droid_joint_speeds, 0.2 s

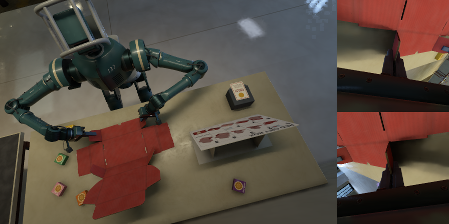R joints 65 71 -70 123 -71 67 -139, 352 -176 47, -6 58 -81, 5 -81 -59, 2. L joints 57 67 -62 134 -86 63 -114, 329 130 48, 4 -58 -81, 9 -81 58, 2. Torso joints 300. Base. Camera 691 303 962, -38 -1 -93, 20 97 -10

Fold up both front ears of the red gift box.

[0.03, -0.11, 0.03, -0.26, 0.27, 0.15, 0.18, 1.00, 0.01, -0.01, 0.07, -0.22, 0.36, 0.04, 0.02, 1.00, 0.000, 0.000, 0.000, 0.00]
